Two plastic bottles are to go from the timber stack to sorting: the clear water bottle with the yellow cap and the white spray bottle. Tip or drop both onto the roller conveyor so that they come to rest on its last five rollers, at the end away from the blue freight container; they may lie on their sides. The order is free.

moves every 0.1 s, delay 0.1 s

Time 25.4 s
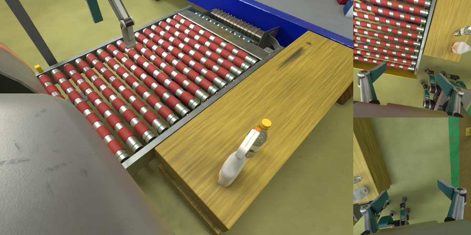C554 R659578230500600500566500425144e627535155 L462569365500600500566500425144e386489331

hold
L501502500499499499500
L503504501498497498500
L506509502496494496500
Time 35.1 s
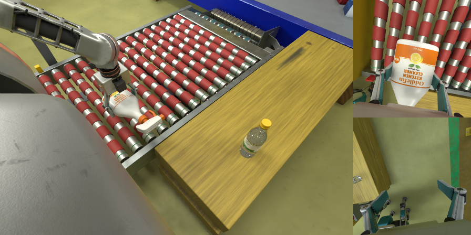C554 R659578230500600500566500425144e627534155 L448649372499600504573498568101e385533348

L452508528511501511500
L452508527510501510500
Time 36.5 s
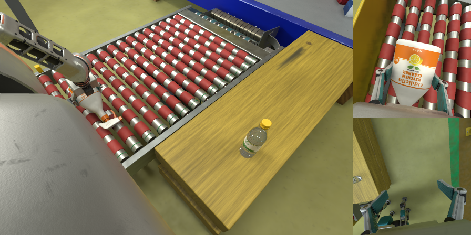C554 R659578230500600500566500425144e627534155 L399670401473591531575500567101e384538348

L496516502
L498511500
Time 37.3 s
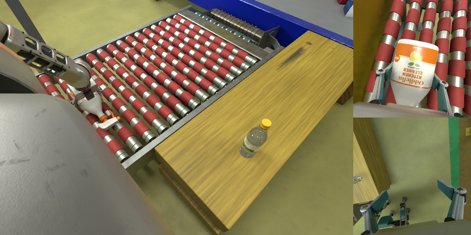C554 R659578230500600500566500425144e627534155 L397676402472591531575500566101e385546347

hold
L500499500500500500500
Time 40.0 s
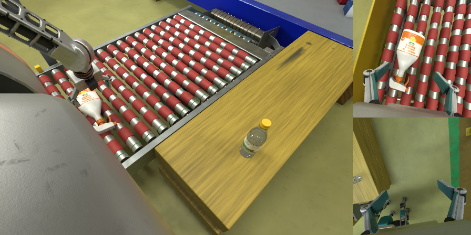C554 R659578230500600500566500425144e627535155 L417651388482595524574497568133e385522347

L555491482488496485497
L556494482488497484500
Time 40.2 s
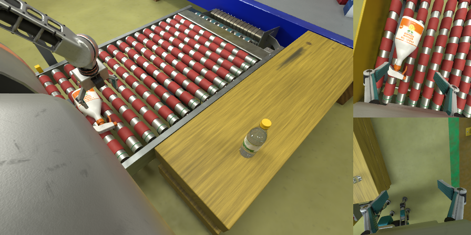C554 R659578230500600500566500425144e627535155 L426650384489598517571495570133e385521347

L557496482488497484500
L557499483488496484492
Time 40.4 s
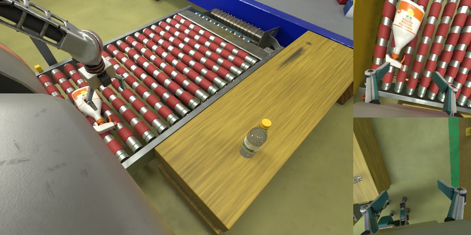C554 R659578230500600500566500425144e627534155 L436648381498599510570494571130e385523347

L556499484488496484482
L554498484488496484500
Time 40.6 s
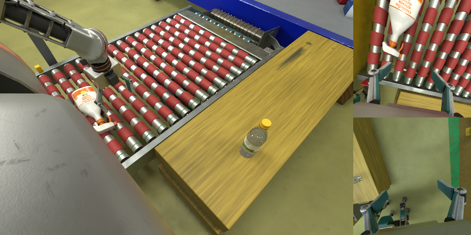C554 R659578230500600500566500425144e627535155 L445648378507600503567493574117e385526347

L554497484488496483493
L555496484488496483500
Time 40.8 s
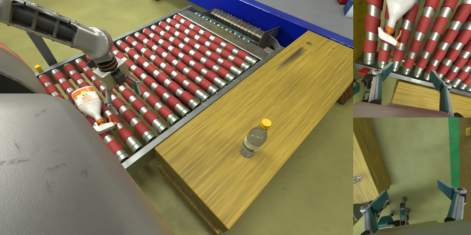C554 R659578230500600500566500425144e627535155 L455648375516599496565492576108e385530348

L555496484488496483500
L556498484488496484500
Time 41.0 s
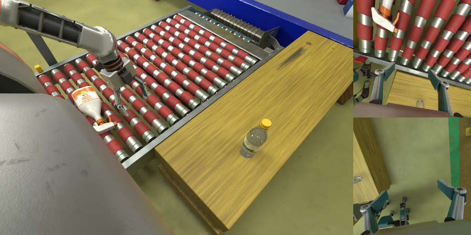C554 R659578230500600500566500425144e627534155 L464647372526596490562492578104e385534348

L556500485488496484500
L557501485489496484500
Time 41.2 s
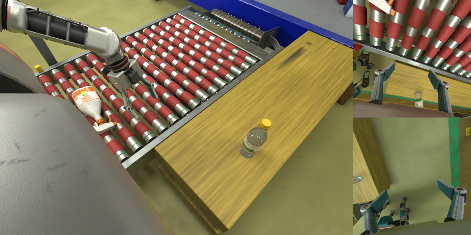C554 R659578230500600500566500425144e627534155 L473647369535592484560492580104e386540349

L556503484489496484500
L556502483489497485500
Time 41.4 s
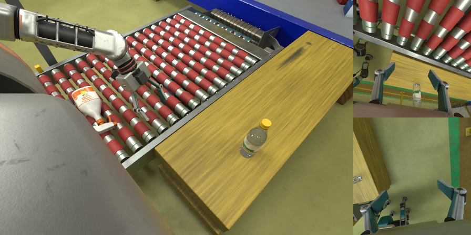C554 R659578230500600500566500425144e627534155 L483647367543587478557492582104e388547349

L555501483489496485500e516540500
L555501483489496485500e519540500
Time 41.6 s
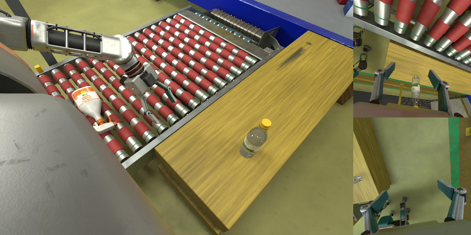C554 R659578230500600500566500425144e627535155 L493648364551582473555493583104e390555349

L555501483490496485500
L556502484490496485500
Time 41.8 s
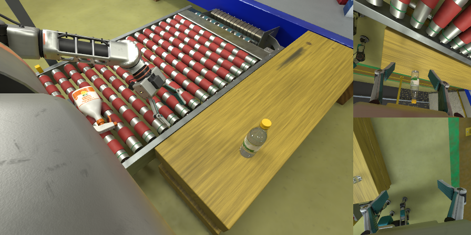C554 R659578230500600500566500425144e627535155 L502648361559575469552494585104e393562350

L556503484490496486500
L555503484491497487500
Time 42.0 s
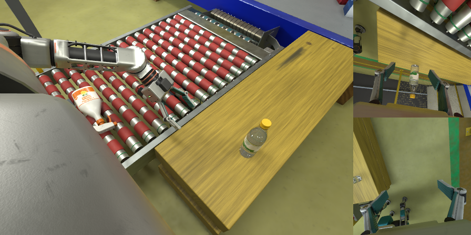C554 R659578230500600500566500425144e627535155 L512648358565568466550495586104e397569349

L555503483491497487500
L555504483492497488500
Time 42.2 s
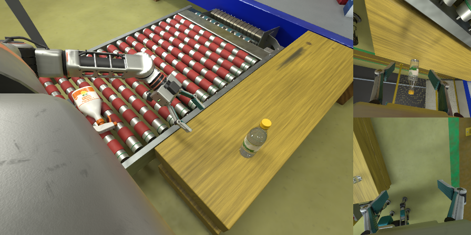C554 R659578230500600500566500425144e627534155 L521649355571561463548496587104e401577348

L555505484492497489500
L554506484493497490500
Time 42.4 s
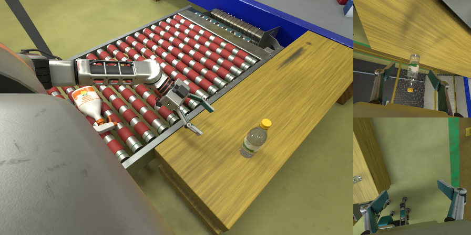C554 R659578230500600500566500425144e627534155 L531649352575553461547498588104e407584346

L551507485494497491500
L545507485496498494500
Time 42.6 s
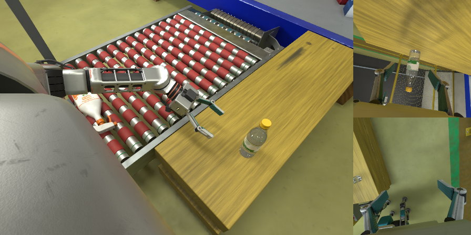C554 R659578230500600500566500425144e627534155 L540651349579547460546499589104e413591344

L537507487498498496500
L529507489
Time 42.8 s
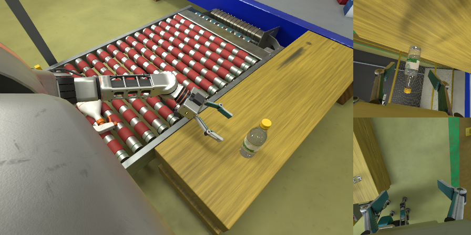C554 R659578230500600500566500425144e627534155 L548652346581543460545500589104e420596342

L521507492
L513505495
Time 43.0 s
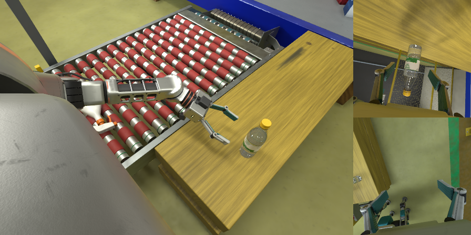C554 R659578230500600500566500425144e627534155 L553653344582542460544500590104e424599340

hold
hold
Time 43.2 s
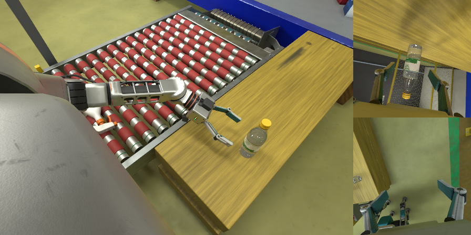C554 R659578230500600500566500425144e626534155 L555654344582542460544500590104e426600340

hold
L506501498
L513503494
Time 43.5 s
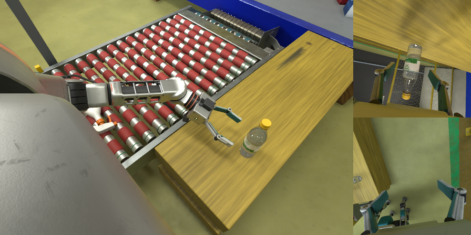C554 R659578230500600500566500425144e627534155 L555654344582542461544499590104e427600340

L522507490
L527510487
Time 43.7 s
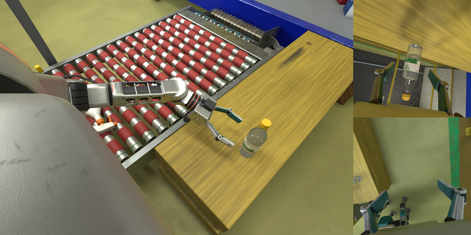C554 R659578230500600500566500425144e627535155 L556654343582542461544499590104e428601340

L530512487
L531512486
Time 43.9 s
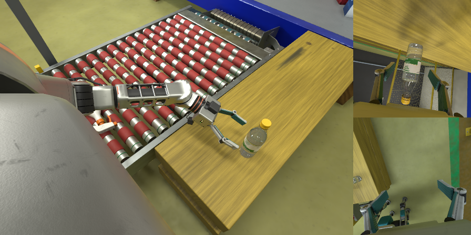C554 R659578230500600500566500425144e627535155 L561656341582542461544500590104e432602339

L528512487
L523511489
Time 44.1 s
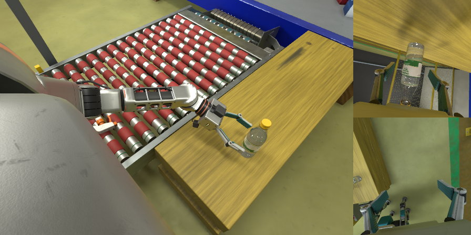C554 R659578230500600500566500425144e627534155 L566658338582542460544500590104e437604337

L518508491
L513507493
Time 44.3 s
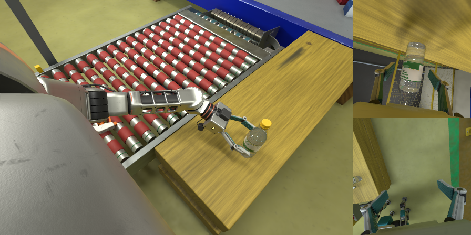C554 R659578230500600500566500425144e627534155 L571660336582542460544500590104e442606336

hold
hold
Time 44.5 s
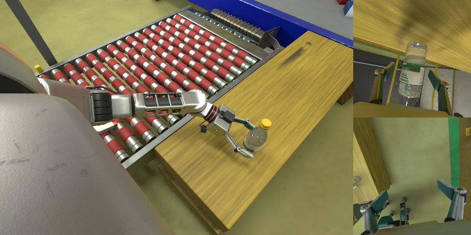C554 R659578230500600500566500425144e627534155 L573661335582542460544500590104e444606335

L501500500
L501500500500500500460
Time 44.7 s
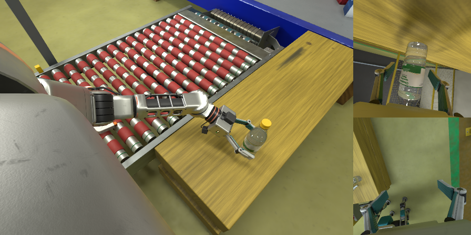C554 R659578230500600500566500425144e627534155 L574662334582542461544499590104e445607335

L500500500500500500460
L500500500500500500460
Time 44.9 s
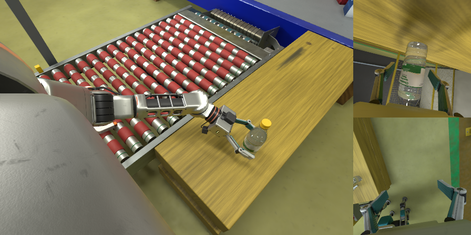C554 R659578230500600500566500425144e627534155 L574661334582542461544499590103e445607335

L500500500500500500473
hold
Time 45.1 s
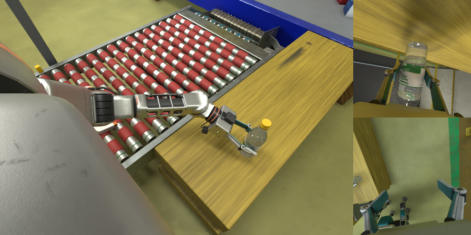C554 R659578230500600500566500425144e627535155 L574661334582542461544499590063e445607334

hold
hold
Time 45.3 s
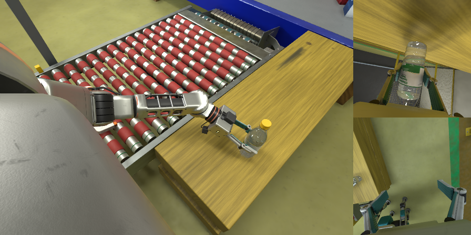C554 R659578230500600500566500425144e627535155 L574661334582542461544499590060e445607334

hold
L499497500500500500491
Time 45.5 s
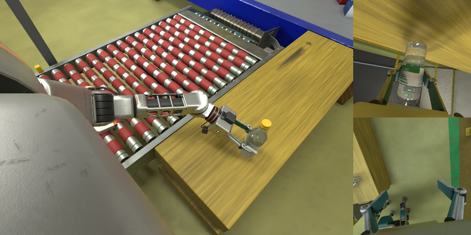C554 R659578230500600500566500425144e627535155 L574661334582542461544499590060e445607334

L497492501
L494485504
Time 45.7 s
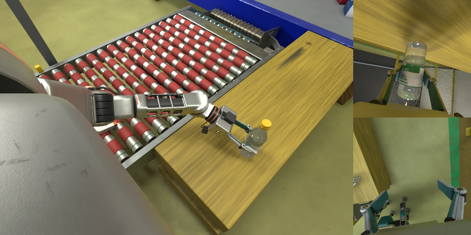C554 R659578230500600500566500425144e627535155 L574661334582542461544499590059e445607335

L491478508500500500504
L484477512500501501500
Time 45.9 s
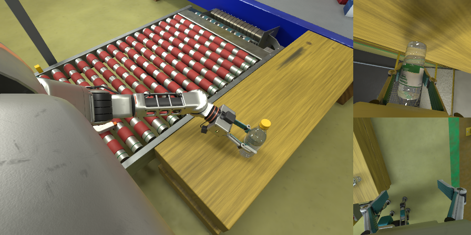C554 R659578230500600500566500425144e626534155 L573660334582542461544500590058e443606335

L476478514501501502500
L468479518503501505500
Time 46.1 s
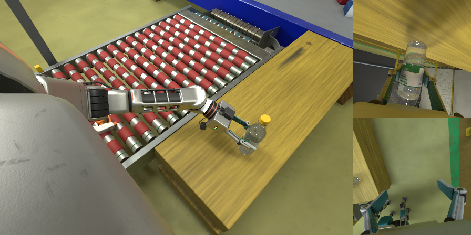C554 R659578230500600500566500425144e626534155 L571656336581543461544500590058e441604338

L462479521505502507500
L458482524507503509500
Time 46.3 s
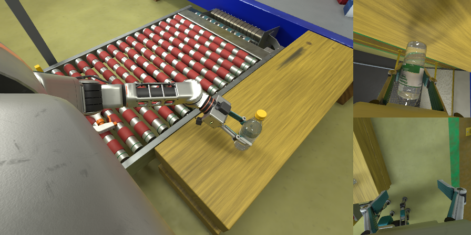C554 R659578230500600500566500425144e626534155 L566652339580545461544499590058e435600341

L454486525508503511500
L453489526509503512500
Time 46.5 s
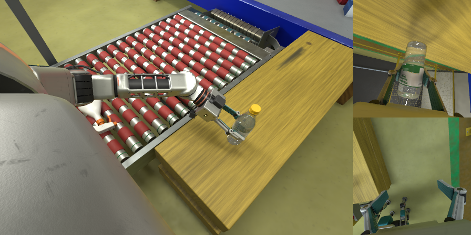C554 R659578230500600500566500425144e626534155 L559649343577551462545498589058e430595346

L453492526509504513500
L455493527509504513500
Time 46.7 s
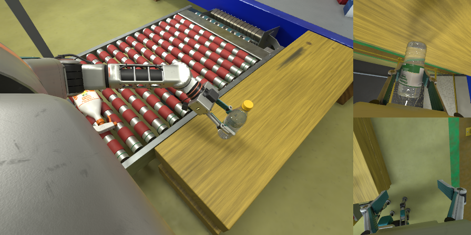C554 R659578230500600500566500425144e626534155 L551647348573558464547496588058e424589349

L455494528509504513500
L455493528510504513500
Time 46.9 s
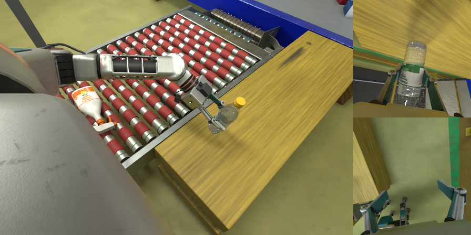C554 R659578230500600500566500425144e627534155 L543646352567565466549495587058e421583352

L454493528510504514500
L454494526510504514500
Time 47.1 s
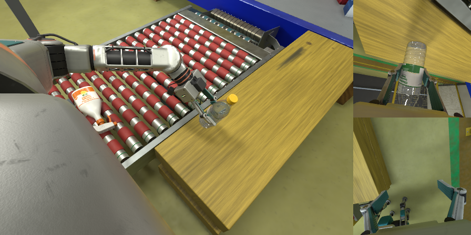C554 R659578230500600500566500425144e626534155 L536645357562572468551494586058e417578354

L455496526510503514500
L456498525510503514500
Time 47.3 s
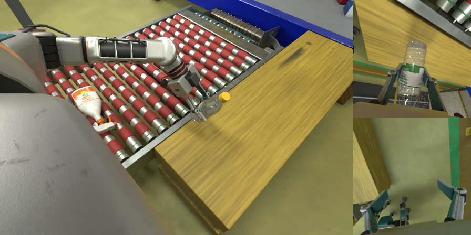C554 R659578230500600500566500425144e627534155 L528644362555579472554493584058e414573355

L456499525511503514500
L455500526511504514500
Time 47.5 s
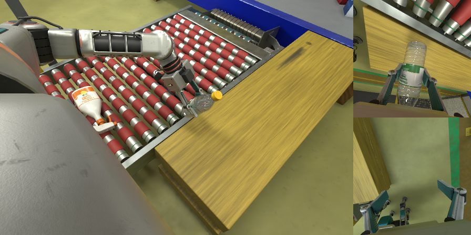C554 R659578230500600500566500425144e627534155 L520644366548585476556492583058e411569356

L454500526510504514500
L454501525510504514500
